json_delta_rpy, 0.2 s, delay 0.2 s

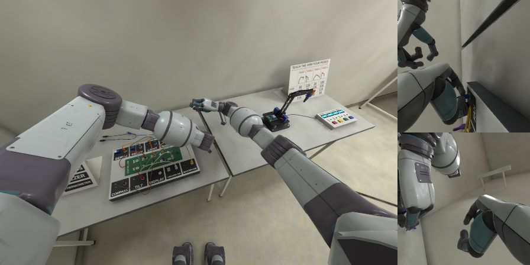R 801 45 181, 29 90 -33, -34 42 84, 6, tips 24 39 133, 26 77 135, 9 54 93. L 672 108 61, 19 79 -59, -98 20 -6, 0, tips 21 -43 133, 27 -68 137, 9 -56 79. Base. Head 0 51. Camera 128 0 743, 63 0 -77, 0 -100 0

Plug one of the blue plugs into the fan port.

{"left": {"position": {"x": -0.2, "y": -2.0, "z": 5.8}}}
